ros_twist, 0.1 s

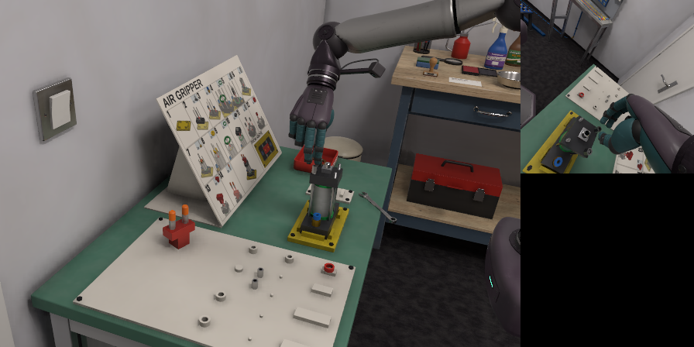R 517 -20 170, 1 0 -100, -3 100 0, 13, tips 15 33 124, 23 61 125, 6 61 125, -10 40 66, -21 39 59. Base. Camera 344 881 588, 27 -85 -46, -94 -33 6

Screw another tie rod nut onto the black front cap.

twist: {linear: {x: 0.001, y: 0.001, z: -0.047}, angular: {x: 0.04, y: 0.00, z: 1.50}}
gripper: {position: 0.013}
thumb: {thumb_x: 0.000, thumb_y: 0.000, thumb_z: 0.000}
index: {index_x: 0.000, index_y: 0.000, index_z: 0.000}
middle: {middle_x: 0.000, middle_y: 0.000, middle_z: 0.000}
ring: {ring_x: 0.000, ring_y: 0.000, ring_z: 0.000}
little: {little_x: 0.000, little_y: 0.000, little_z: 0.000}
cmd_vel: {linear: {x: 0.000, y: 0.000}, angular: {z: 0.00}}
